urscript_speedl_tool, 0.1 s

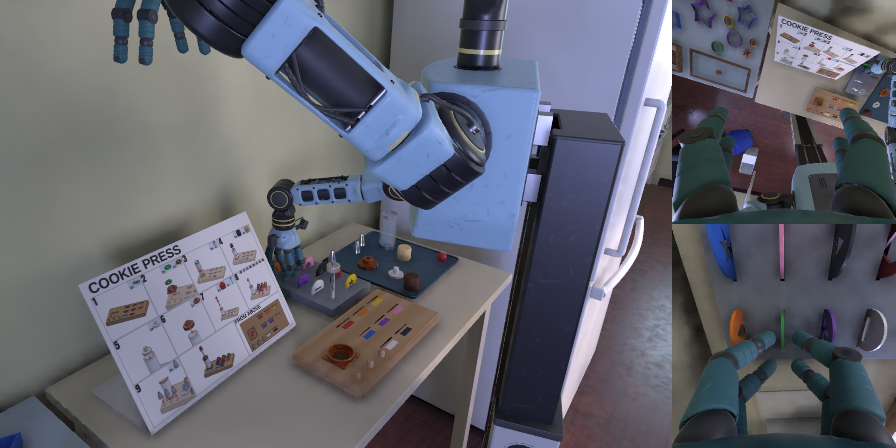R -121 689 1210, 0 100 0, 80 0 -60, 16, tips 18 -16 131, 19 16 131, -19 16 131, -19 -17 131. L -227 76 727, 0 100 0, 33 0 95, 112, tips 19 66 131, 19 -66 131, -19 -66 131, -19 66 131. Base. Camera 745, 1 41 91, 100 -2 0

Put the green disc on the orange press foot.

speedl(in_tool([0.000, 0.000, 0.000, 0.00, 0.00, 0.00]), a=5) # right
rq_move(243) # right
set_thumb([0.000, 0.000, 0.000]) # right
set_index([0.000, 0.000, 0.000]) # right
set_middle([0.000, -0.014, 0.000]) # right
set_ring([0.000, 0.000, 0.000]) # right
speedl(in_tool([0.000, 0.000, 0.000, 0.00, 0.00, 0.00]), a=5) # left
rq_move(0) # left
set_thumb([0.000, 0.000, 0.000]) # left
set_index([0.000, 0.000, 0.000]) # left
set_middle([0.000, 0.000, 0.000]) # left
set_ring([0.000, 0.000, 0.000]) # left
set_base([0.000, 0.000, 0.00])
